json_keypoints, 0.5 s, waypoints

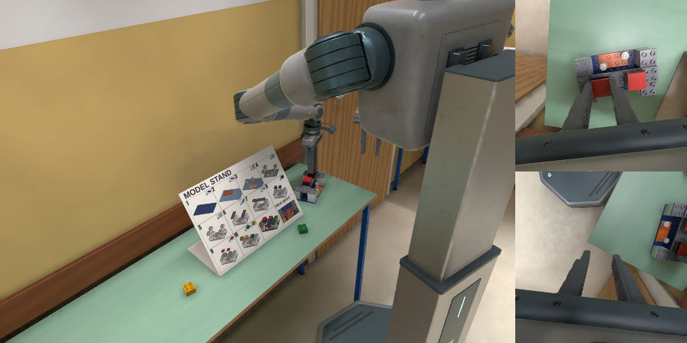R 362 -201 208, 0 0 -100, 83 56 0, 39. L 540 -62 98, 0 0 -100, -56 83 0, 31. Base. Camera -449 701 853, 76 -39 -52, -49 -87 -8
{"right": {"points": [361.8, -201.4, 328.3, 337.3, -217.9, 208.3, 386.5, -184.6, 208.3]}, "left": {"points": [540.3, -62.1, 218.0, 525.5, -40.7, 98.1, 554.3, -82.8, 97.9]}, "base": [0.0, 0.0, 0.000]}

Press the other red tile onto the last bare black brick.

{"right": {"points": [362.4, -200.9, 328.4, 337.4, -216.9, 208.4, 386.5, -184.3, 208.4]}, "left": {"points": [540.2, -62.4, 207.7, 528.4, -45.3, 87.8, 551.4, -79.0, 87.6]}, "base": [0.5, -0.5, 0.000]}
